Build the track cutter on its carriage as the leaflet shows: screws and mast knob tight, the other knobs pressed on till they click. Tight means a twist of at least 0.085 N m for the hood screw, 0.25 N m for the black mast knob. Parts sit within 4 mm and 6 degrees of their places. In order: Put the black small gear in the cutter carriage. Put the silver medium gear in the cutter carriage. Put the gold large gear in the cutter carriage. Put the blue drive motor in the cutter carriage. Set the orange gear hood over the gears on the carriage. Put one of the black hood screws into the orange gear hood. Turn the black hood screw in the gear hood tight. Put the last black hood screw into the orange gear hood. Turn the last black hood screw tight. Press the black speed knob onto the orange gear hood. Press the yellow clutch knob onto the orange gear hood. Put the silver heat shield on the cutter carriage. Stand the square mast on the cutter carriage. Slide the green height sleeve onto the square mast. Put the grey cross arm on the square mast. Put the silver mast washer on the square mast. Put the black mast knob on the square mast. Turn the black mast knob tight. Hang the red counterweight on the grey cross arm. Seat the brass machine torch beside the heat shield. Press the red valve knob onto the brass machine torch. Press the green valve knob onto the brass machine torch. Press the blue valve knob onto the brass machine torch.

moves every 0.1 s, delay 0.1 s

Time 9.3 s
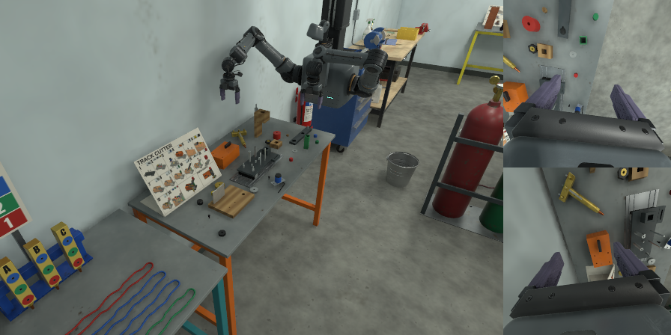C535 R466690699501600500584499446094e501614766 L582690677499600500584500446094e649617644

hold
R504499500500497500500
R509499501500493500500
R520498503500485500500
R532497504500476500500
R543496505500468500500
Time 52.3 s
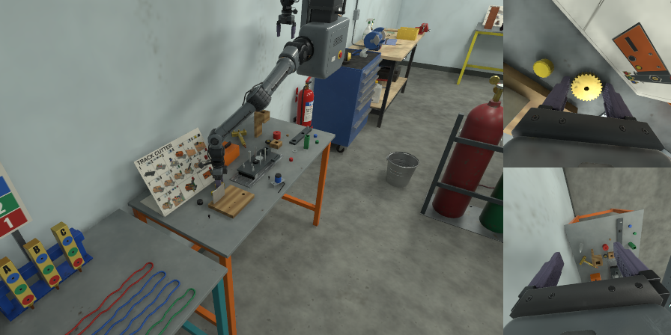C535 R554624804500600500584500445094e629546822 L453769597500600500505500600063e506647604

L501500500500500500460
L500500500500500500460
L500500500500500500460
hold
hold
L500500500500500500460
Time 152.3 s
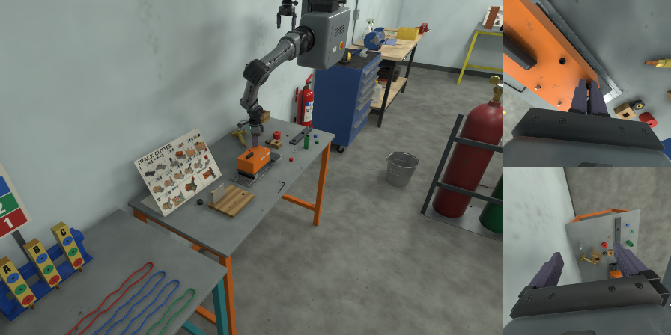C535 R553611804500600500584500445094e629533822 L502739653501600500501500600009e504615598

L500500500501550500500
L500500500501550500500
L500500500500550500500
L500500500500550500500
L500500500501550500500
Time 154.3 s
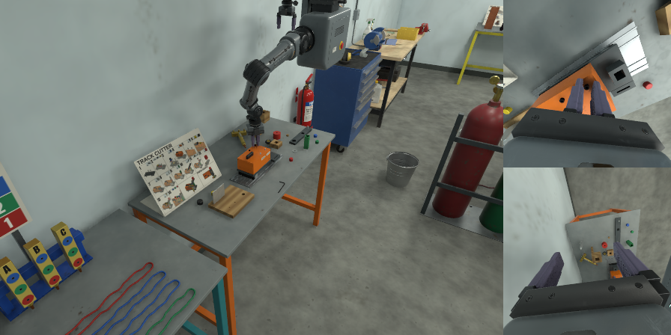C535 R554611804500600500584500445094e629533822 L503739652500600500591500541018e504614598

L500500500500448500500
L500500500499448500500
L500500500499447499500
L501501500500447500500
L500500500500447500500
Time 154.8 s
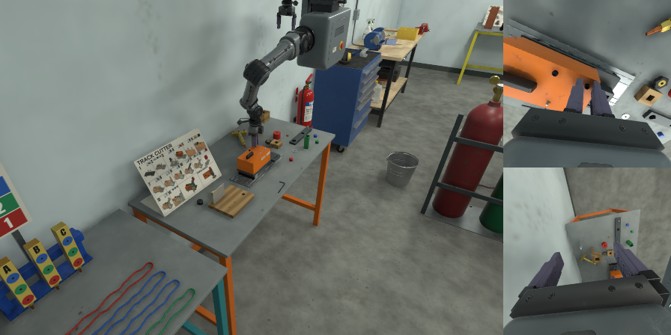C535 R554611804500600500584500445094e629533822 L503739653501600500524500597018e504615598

L500500500500447500500
L500500500499447500500
L501500500499447500500
L500500501500448500500
L500500500500447500500
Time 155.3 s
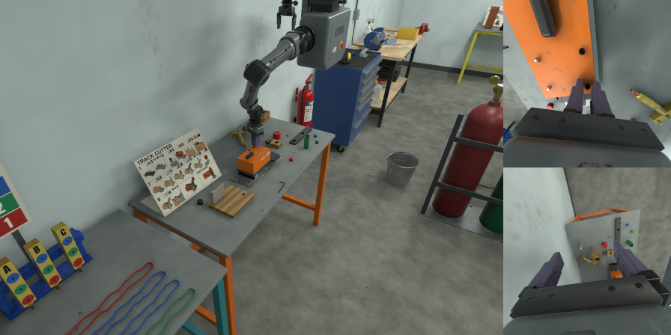C535 R554611804500600500584500445094e629533822 L502739652501600500431501572018e504615598

L500500499500447499500
L500500500500448499500
L499500500499447500500
L500500500499447500500
L500500500500447500500
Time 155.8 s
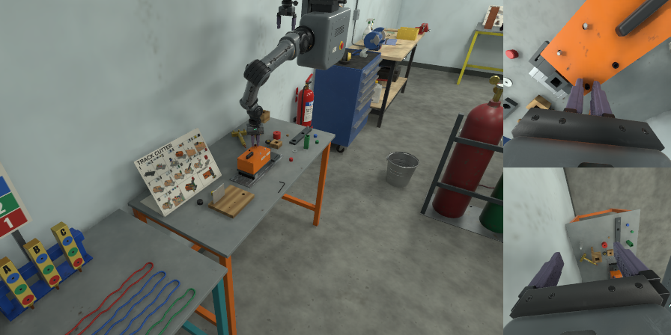C535 R554611804500600500584500445094e629533822 L502739652501600501402501480018e505615598

L500500500500447500500
L500500500500447500500
L500500500500448499500
L500500500500450499500
L500500500499458500500
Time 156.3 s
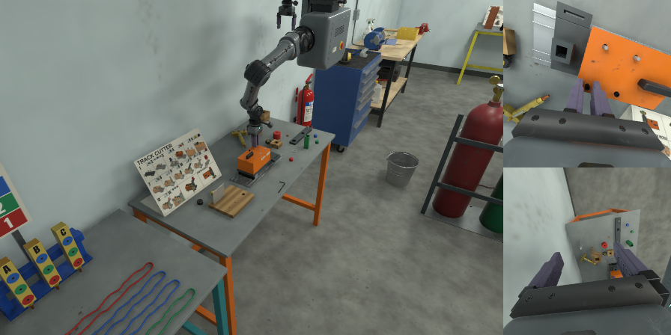C535 R554611804500600500584500445094e629533822 L502739652500600501464501407018e505615598

L500500500499469500490
L500500501500484500500
L500500500
hold
L500500500500500500500
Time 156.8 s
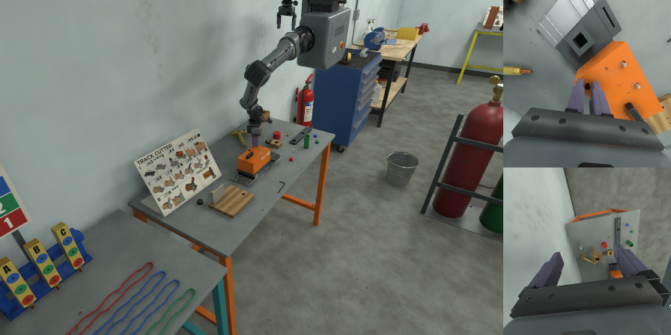C535 R554612804500600500584500445094e629533822 L502739652500600501511501401009e505615598

hold
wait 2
L500500500500511500500
L500500500500524500500
L500500500500537500500
L500499500501547500500
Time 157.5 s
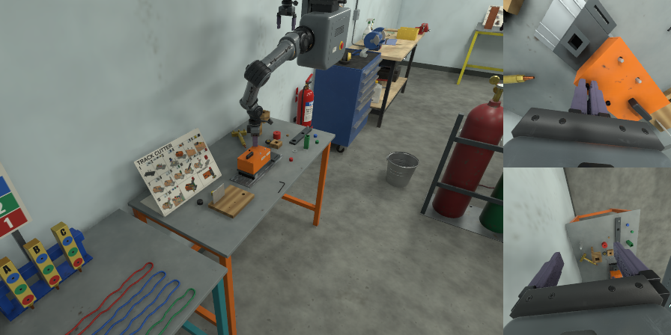C535 R554611804500600500584500445094e629533822 L502739652500600500486500401009e505615598

L500499500501551500500
L500499500500553500500
L500500501500553500500
L500500501500552500500
L501500501501552500500
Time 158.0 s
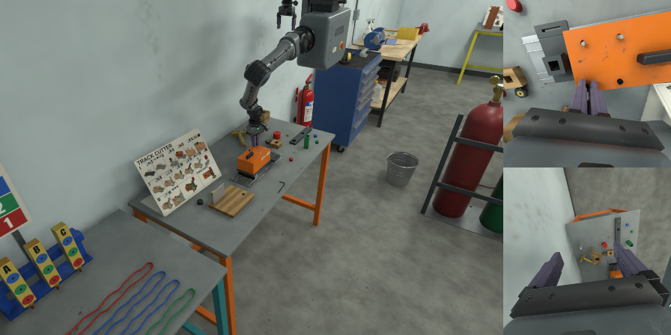C535 R554611804500600500584499445094e629533822 L502739652501600501415501448009e505615598

L501500501501553500500
L501500501501553500500
L501500501500552500500
L501500501500552500500
L501499501501552500500
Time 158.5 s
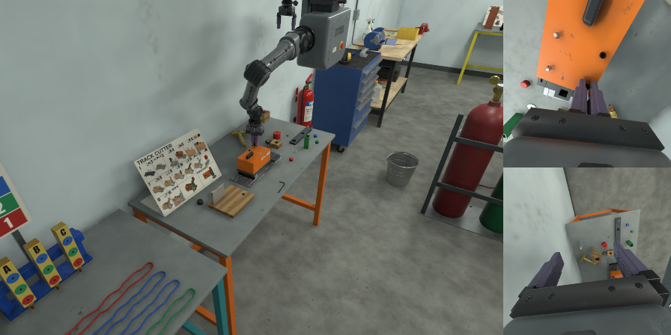C535 R553612804500600500584500445094e629533822 L502739652501600500415501552009e505615598

L501499501501552500500
L501499501501553500500
L501499501501553500500
L501499500500552500500
L501499500500552500500
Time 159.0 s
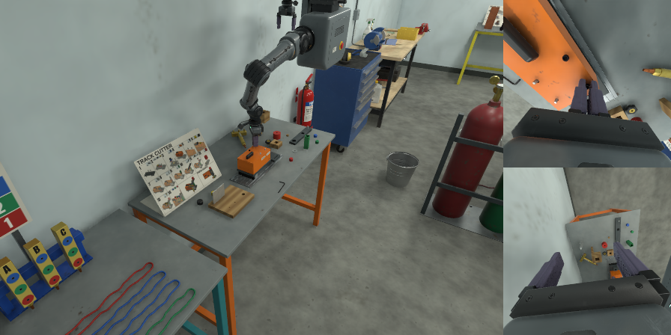C535 R554611804500600500584500445094e629533822 L502739653501600500498500600009e505615598

L501500500500553499500
L501500500501552499500
L501500500501552500500
L501500501501553500500
L501499501500553500500
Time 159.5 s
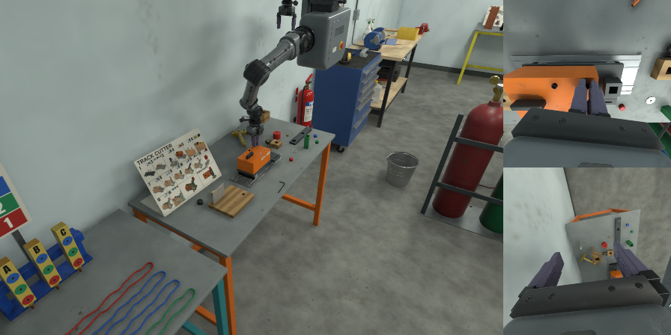C535 R553611804500600500584500445094e629533822 L503739652501600500576500564009e504615598

L501499501500552500500
L501499501501550500500
L501500501501542499500
L501500501500530499508
L501500501500516500500
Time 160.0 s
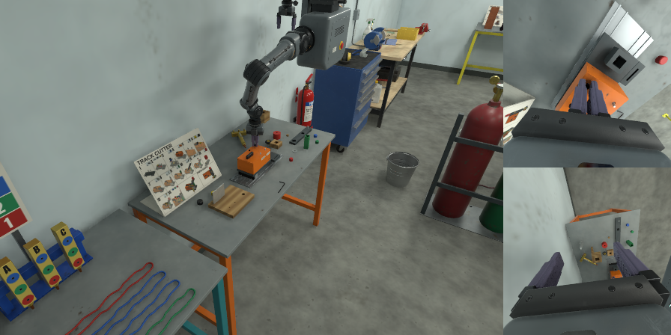C535 R553611804500600500584500445094e629533822 L503739652500600500597500477009e504615598

hold
hold
hold
hold
L499500499500498500500
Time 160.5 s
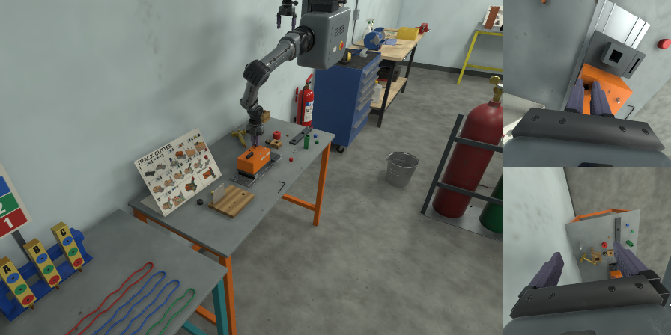C535 R554612804500600500584500445094e629533822 L503739652500600500593500463017e504615598

L500500499500489500500
L500500500500477500500
L500500500500463500500
L500500500500452500500
L500500500500448500500
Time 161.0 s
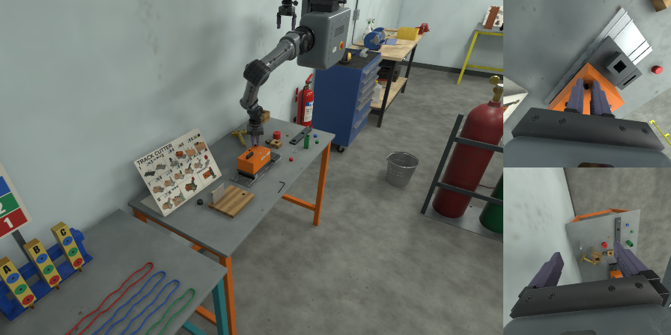C535 R554611804500600500584500445094e629533822 L503739652500600500600500506017e504615598

L500500500500448500500
L500500500500447500500
L500499500499447500500
L500500501499447499500
L500500501500447500500
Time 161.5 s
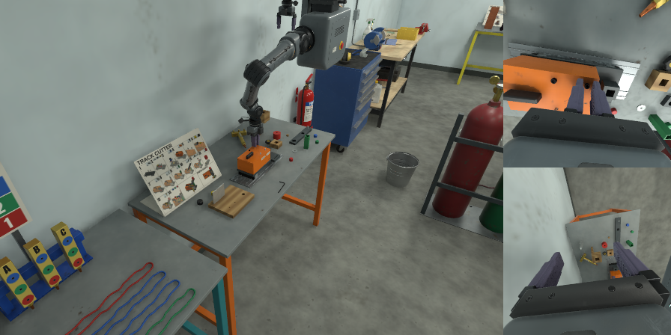C535 R554611804500600500584500445094e629533822 L503739653501600500539500592017e505615598

L500500499500448500500
L500500499500448500500
L500500500499447500500
L500500500499447500500
L500500500500448500500
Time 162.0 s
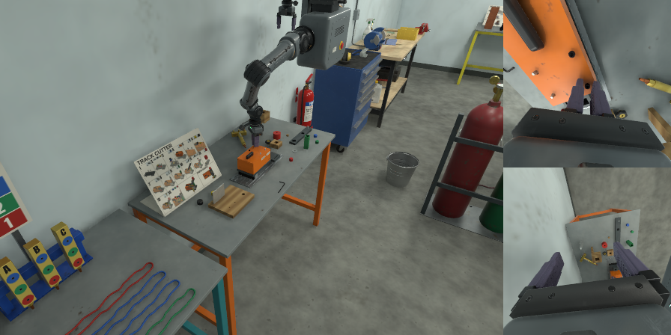C535 R554611804500600500584500445094e629533822 L502739653501600500452501588017e505615598

L500500500500447500500
L500500500500447499500
L500500500500447499500
L500500499499447500500
L500500500499447500500
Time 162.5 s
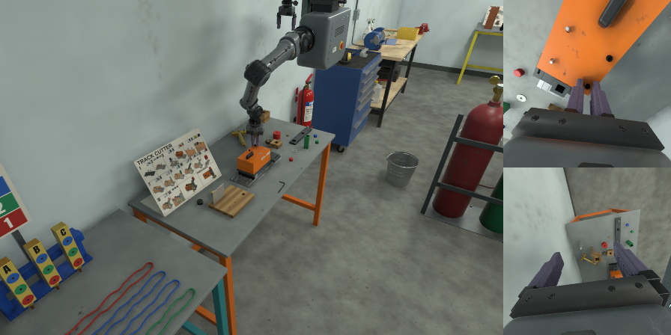C535 R554611804500600500584500445094e629533822 L502739652501600501400501496017e505615598

L500500501500448500500
L500500500500448500500e498498501
L500500500499447500500
L499500501500447500500
L500500500500447499500
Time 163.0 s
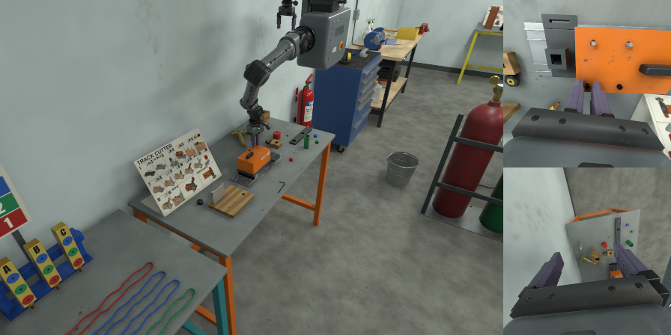C535 R554611804500600500584500445094e629533822 L502739652500600501449501414017e505615598

L500500499500449499500
L500500500500459500500
L500500500499470500491
L500500500500484500500
L500500500500495500500
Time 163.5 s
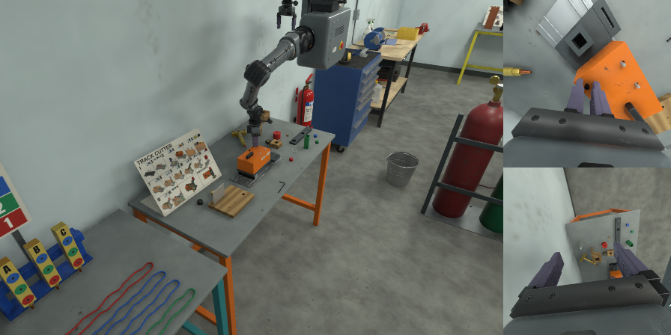C535 R554612804500600500584500445094e629533822 L502739652500600500513500401017e505615598

hold
hold
hold
L500500500500511500500
L500500500500525500500
L501500500501538500500
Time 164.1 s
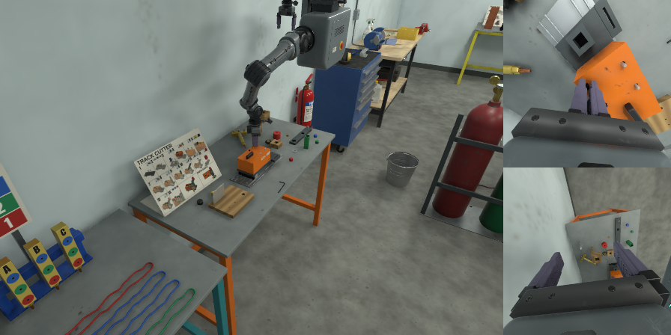C535 R554611804500600500584500445094e629533822 L502739652500600500503500400009e505615598

L501500500501548500500
L501500501500553500500
L501500501500553500500
L501500501501553500500
L501500501501554500500
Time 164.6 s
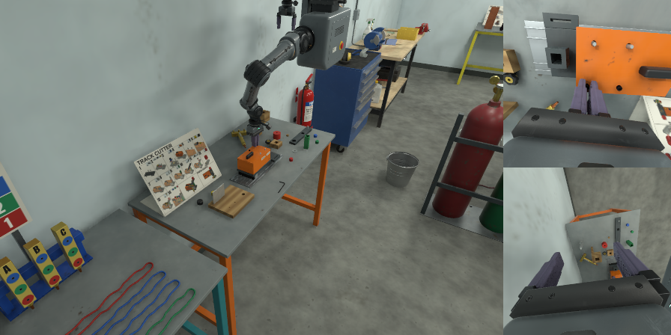C535 R553612804500600500584500445094e629533822 L502739652500600501428501430009e505615598

L501500501500554500500
L501500501500553500500
L501500501501553500500
L501500501501554500500
L501499501500554500500
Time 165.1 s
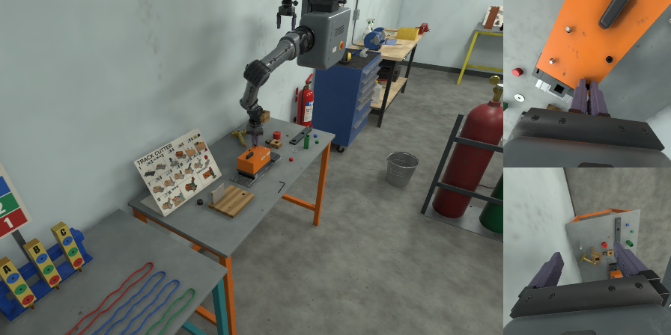C535 R553611804500600500584500445094e629533822 L502739652501600501403501524009e505615598

L501499501500553500500
L501499501501553499500
L502499501501553499500
L502499500500554500500
L502499500500554500500
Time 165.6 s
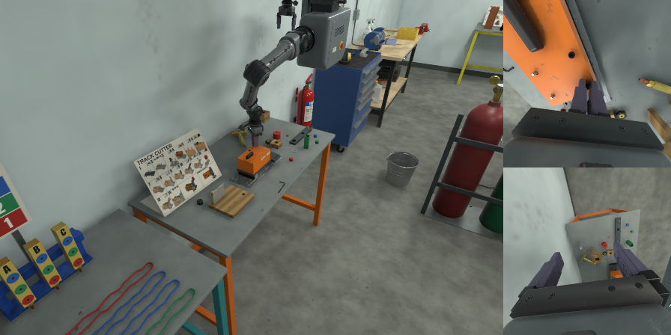C535 R553611804500600500584500445094e629533822 L502739653501600500470500595009e504615598

L501500500501553500500
L501500500501553499500
L501500500500554500500
L501500500500554500500
L501500500500553500500
